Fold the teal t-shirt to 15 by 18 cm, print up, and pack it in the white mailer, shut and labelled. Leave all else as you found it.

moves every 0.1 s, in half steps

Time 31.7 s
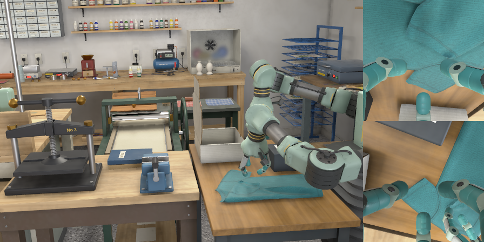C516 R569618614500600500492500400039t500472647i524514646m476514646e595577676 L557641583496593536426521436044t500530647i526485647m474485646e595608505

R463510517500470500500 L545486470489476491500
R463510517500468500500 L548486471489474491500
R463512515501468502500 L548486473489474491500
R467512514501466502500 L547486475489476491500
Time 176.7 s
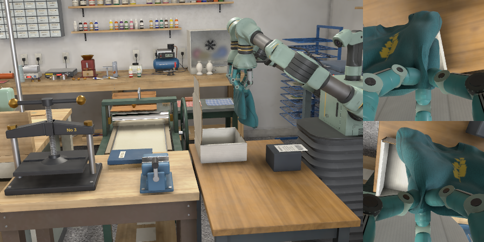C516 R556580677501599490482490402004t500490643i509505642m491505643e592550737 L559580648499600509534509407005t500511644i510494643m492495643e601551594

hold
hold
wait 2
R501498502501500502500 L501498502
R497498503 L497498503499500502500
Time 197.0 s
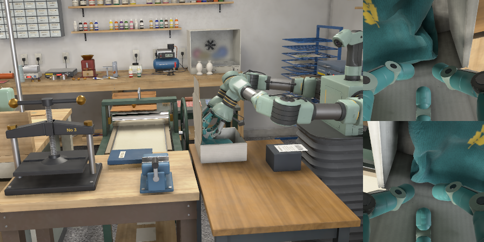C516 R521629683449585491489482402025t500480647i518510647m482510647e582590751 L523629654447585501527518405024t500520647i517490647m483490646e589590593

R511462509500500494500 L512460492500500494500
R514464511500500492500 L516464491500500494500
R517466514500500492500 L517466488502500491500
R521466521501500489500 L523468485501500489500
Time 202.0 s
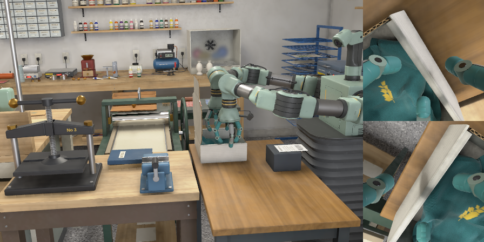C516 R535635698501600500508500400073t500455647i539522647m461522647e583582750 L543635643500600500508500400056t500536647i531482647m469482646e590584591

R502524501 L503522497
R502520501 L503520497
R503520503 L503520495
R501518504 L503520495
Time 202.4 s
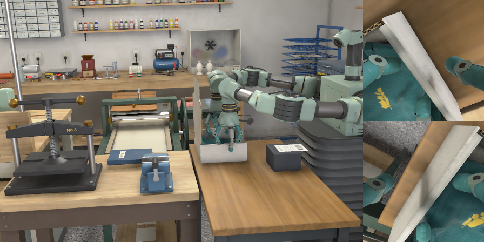C516 R535639699501600500508500400073t500455647i539522647m461522647e583585751 L543639643500600500508500400056t500536647i531482647m469482646e590586590

R501516504 L503518495
R503512503 L503514497
R503508503 L503508497
R504504501
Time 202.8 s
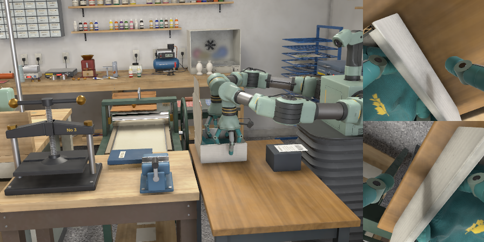C516 R535642699501600500508500400073t500455647i539522647m461522647e583587752 L543642642500600500508500400056t500536647i531482647m469482646e590588589

L502500499
hold
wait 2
R502498499
R502500501 L504500499
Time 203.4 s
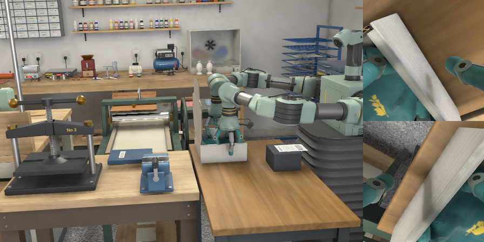C516 R535642699501600500508500400073t500455647i539522647m461522647e583587752 L543642642500600500508500400056t500536647i531482647m469482646e590589589

R501504504 L503502497
R501506504501500502500 L503508495
R501508504 L503510495
R503510503 L503512497
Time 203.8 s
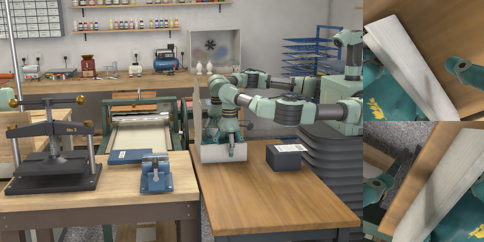C516 R535644700500600500508500400073t500455647i539522647m461522647e583588752 L543644642500600500508500400056t500536647i531482647m469482646e590590589

R502512501 L503510497
R502512501 L504510499
R502512499 L504512499
R502512499 L502512499
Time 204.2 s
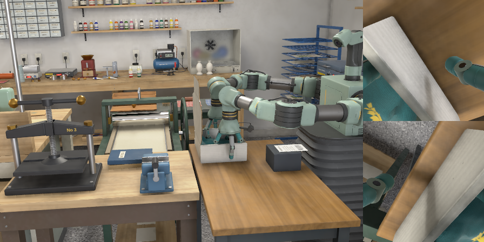C516 R535647700500600500508500400073t500455647i539522647m461522647e583590753 L543646642500600500508500400056t500536647i531482647m469482646e590591588

R502512499 L502512499
R502510499 L502512499
R504510499 L504512499
R504510499 L504512499
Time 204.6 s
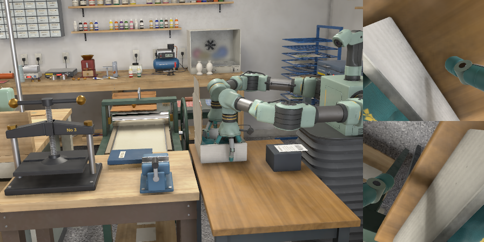C516 R535649700500600500508500400074t500455647i539522647m461522647e583591753 L543649641500600500508500400056t500536647i531482647m469482646e590593588

R504512499 L502510499
R502510499 L502510499
R502508499 L502506499
R502504499 L504504499
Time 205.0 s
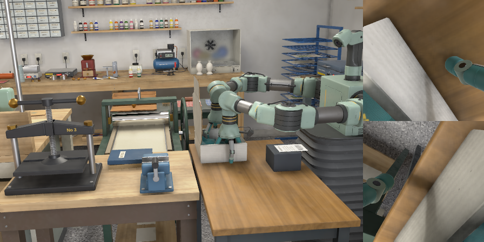C516 R535651700500600500508500400073t500455647i539522647m461522647e582593753 L543651641500600500508500400056t500536647i531482647m469482646e590594588

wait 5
L502500499i500501500
hold
R503500497 L502500501
R503500495 L501500504i501500501
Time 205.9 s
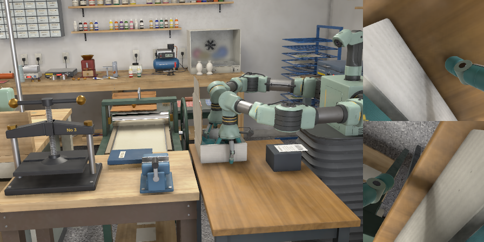C516 R535651700500600500508500400073t500455647i539522647m461522647e582593753 L543651642500600500508500400056t500536647i531482646m469482646e590595588

R504502493 L501502504
R503500491i501501500 L502502506
R503500489 L502502506
R502498487 L502500508
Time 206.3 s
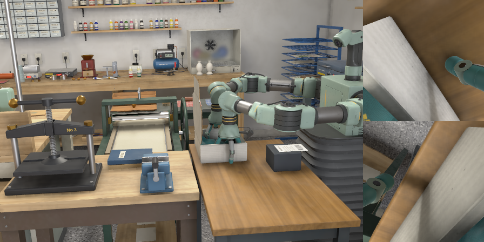C516 R535652698500600500508500400074t500455647i539522646m461522647e582593752 L543651642500600500508500400055t500536647i531484646m469482646e589595589

R502498487 L502500508499500502500i501498501
R502498487 L503500510i501497501
R502498485 L501500510
R504498484 L502500512i502496501
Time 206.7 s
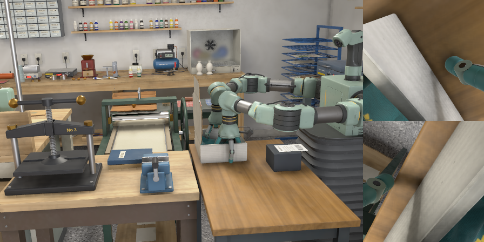C516 R535652696500600500508500400074t500455647i539522646m461522647e582593750 L543651644500600500508500400055t500536647i531484646m469482646e589595590

R504498484 L501500510
R504498486 L501500510
R502498487 L502500508i502496501
R502498487i500502500 L502500508
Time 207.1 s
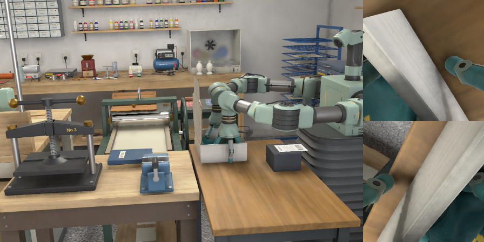C516 R536652694500600500508500400074t500455647i539522646m461522647e581593748 L543652645500600500508500400056t500536647i532481647m469482646e589595592

R503498489 L502498508
R503498491 Li501498500
L501498504m500500501
R503498497 Li501499500
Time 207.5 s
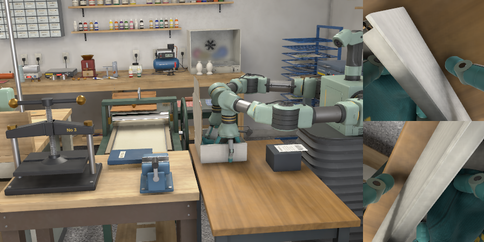C516 R536652692500600500508500400074t500455647i539523646m461522647e581593747 L543652646500600500508500400057t500536647i532480647m469482647e588595592

Ri500500501 L502498501
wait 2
R502496499 L502496499i500501500
R501494502 L503494497
R502490506i501500500 L503490495m499499500
R502488508 L502488493
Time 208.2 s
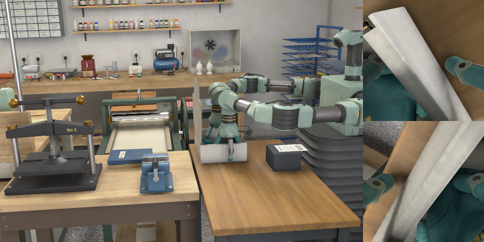C516 R536651693500600500508500400074t500455647i539523647m461522647e581593747 L543651646499600500508500400056t500536647i532481647m469482647e589594592

R503484510 L502484493i499501500
R502480508 L504482493
R502476508 L504478493
R502472506 L505474494m501500500
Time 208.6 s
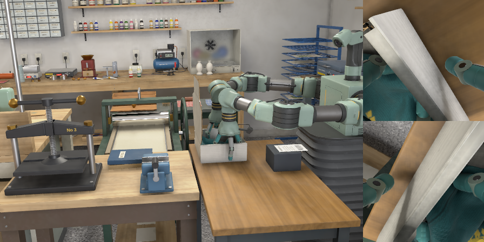C516 R536648694500600500508500400074t500455647i539523647m461522647e581591748 L543649645499600500508500400056t500536647i531482647m468482647e589593591

R502466506 L503466495
R501460504 L501460498
R503454503 L501454498
R503450503 L503450497
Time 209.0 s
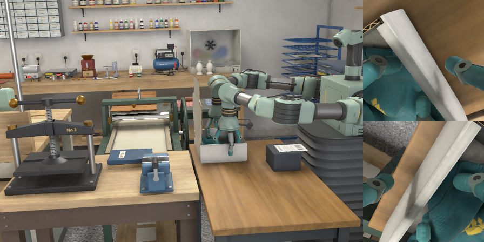C516 R536643695500600500508500400074t500455647i539523647m461522647e582587749 L543643645499600500508500400056t500536647i531482647m469482647e589589591

R503446503 L503446497
R503444503 L503444497
R501444504 L503444497
R501446504 L503446497
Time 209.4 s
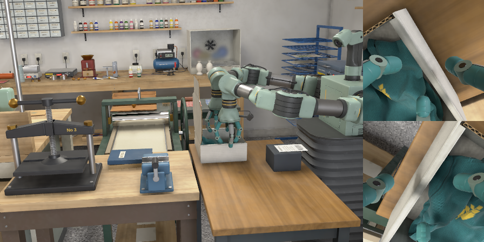C516 R535634696500600500508500400074t500455647i539523647m461522647e582581748 L543634644499600500508500400056t500536647i531482647m469482647e590582592

R503448503 L503448495
R504452505 L503452495
R504454513 L503454489e504478505
R504456522 L505456482e504482499
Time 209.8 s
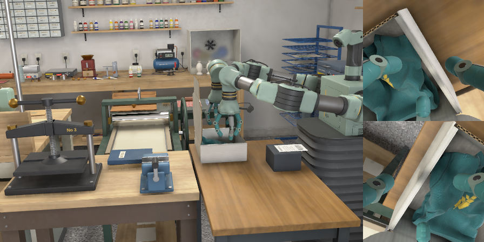C516 R535625697500600500508500400074t500455647i539523647m461522647e584576748 L543625643499600500508500400056t500536647i531482647m469482647e591577592

R505456532 L504456472
R508456539 L505456461
R508458548 L504456453
R510458553 L507460448
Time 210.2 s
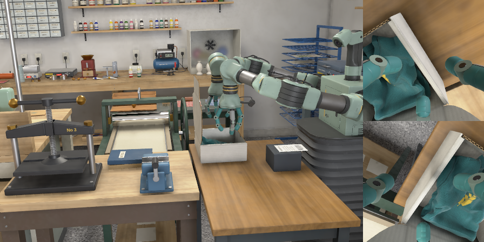C516 R536618703500600500508500400074t500455647i539523647m461522647e586571752 L543618638499600500508500400056t500536647i531482647m469482647e593573589

R509462552 L506464450
R508466548 L507468454
R507476538 L506474465
R506482527 L505480474
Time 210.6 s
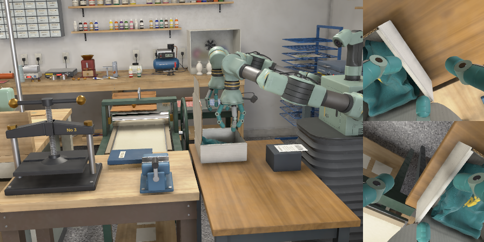C516 R537613712500600500508500400074t500455647i539523647m461522647e589568757 L544613630499600500508500400056t500536647i531482647m469482647e596569584

R504490513500500500500
R504494505 L502494493
hold
hold
R502498493500498500500t500492500i507504500m493504500
